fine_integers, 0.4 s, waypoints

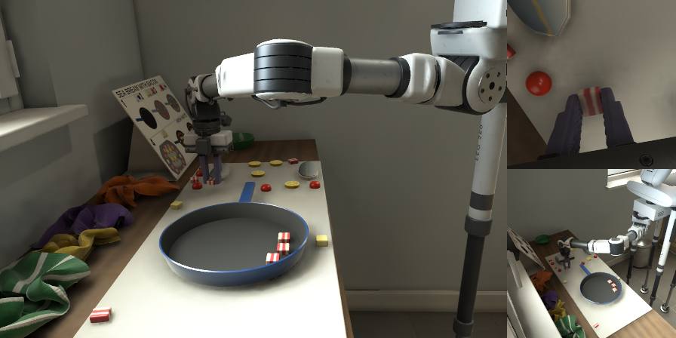R 771 -152 48, 0 0 -100, -99 16 0, 21. Base. Camera 538 806 391, 12 -94 -31, -99 -11 -6
77077,-15171,4775,-20385,23895,-9,2062,0,0,0

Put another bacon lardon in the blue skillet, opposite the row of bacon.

76364,622,9123,-21431,23003,-14,1862,-11,-7,1
